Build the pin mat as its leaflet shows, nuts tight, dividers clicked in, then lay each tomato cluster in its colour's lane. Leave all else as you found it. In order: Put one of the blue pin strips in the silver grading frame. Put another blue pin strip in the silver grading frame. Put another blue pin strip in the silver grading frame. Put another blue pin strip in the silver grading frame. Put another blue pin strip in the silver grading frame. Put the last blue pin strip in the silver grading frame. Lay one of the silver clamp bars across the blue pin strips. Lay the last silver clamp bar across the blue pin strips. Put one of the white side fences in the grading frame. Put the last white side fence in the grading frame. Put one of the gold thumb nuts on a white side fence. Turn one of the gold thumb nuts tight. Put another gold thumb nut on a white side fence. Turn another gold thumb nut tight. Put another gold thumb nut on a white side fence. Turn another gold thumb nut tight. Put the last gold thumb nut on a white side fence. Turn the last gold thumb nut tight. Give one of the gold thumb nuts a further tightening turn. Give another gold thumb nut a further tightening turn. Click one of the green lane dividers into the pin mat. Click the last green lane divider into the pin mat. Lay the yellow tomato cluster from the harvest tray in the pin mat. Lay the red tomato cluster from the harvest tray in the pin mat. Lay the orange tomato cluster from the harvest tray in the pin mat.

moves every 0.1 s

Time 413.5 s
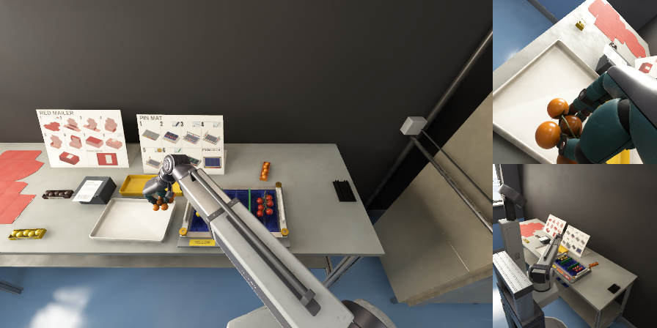C545 R417674371499600500400499502020t515525622i524561623m506561623r492529566l483531558e460624355 E501546

R548501505
R549501505
R549500505
R549500505
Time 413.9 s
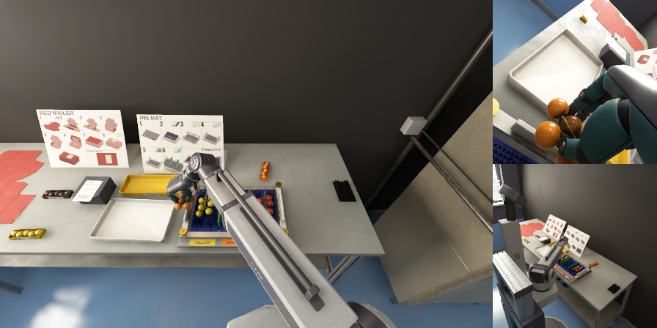C545 R436674373499600500400499501020t515525622i524561623m506561623r492529566l483531558e478624355 E501546

R548500505
R548500505
R549500505
R549500505
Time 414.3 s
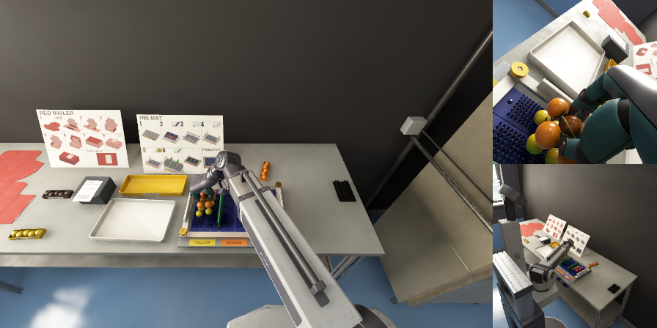C545 R460674374499600500400499502020t515525622i524561623m506561623r492529566l483531558e496624355 E501546

R549501505
R549501505
R546502505
R536509504
